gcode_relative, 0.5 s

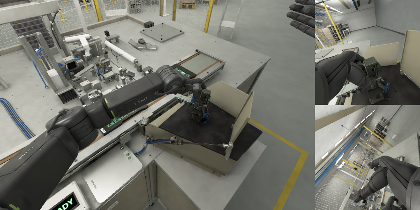R 495 -262 466, 42 90 15, 91 -40 -12, 81, tips 13 -10 103, 18 89 104, 3 89 105, -11 90 102, -24 88 86. L 588 -152 127, -11 -51 -86, -90 42 -13, 18, tips 13 -19 104, 18 -54 105, 3 -46 105, -10 -52 102, -23 -54 92. Camera 134 1 559, 69 3 -73, 5 -100 0

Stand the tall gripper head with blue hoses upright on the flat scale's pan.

T2 G91 G1 X0.4 Y0.3 Z13.0 A0.0 B0.0 C0.0 S1.5
T2 M100 (thumb) -0.1 -2.3 -0.4
T2 M100 (index) 0.2 4.2 -2.2
T2 M100 (middle) 0.3 2.9 -1.1
T2 M100 (ring) 0.3 1.0 -0.3
T2 M100 (little) 0.0 1.3 0.0
